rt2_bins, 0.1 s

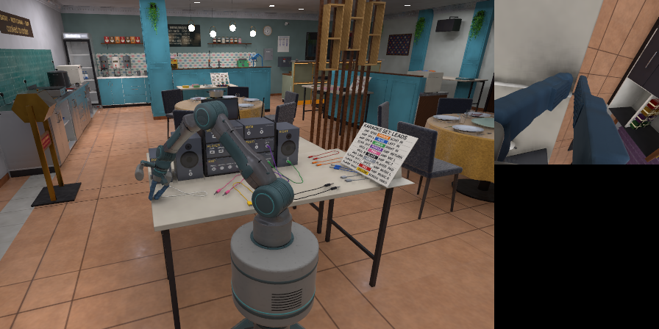R 490 491 819, 4 37 -93, -11 93 36, 8. Base. Camera -931 313 1511, 91 -20 -36, -22 -98 -1

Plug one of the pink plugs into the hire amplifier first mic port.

0 128 128 128 128 128 128 228 128 128 128
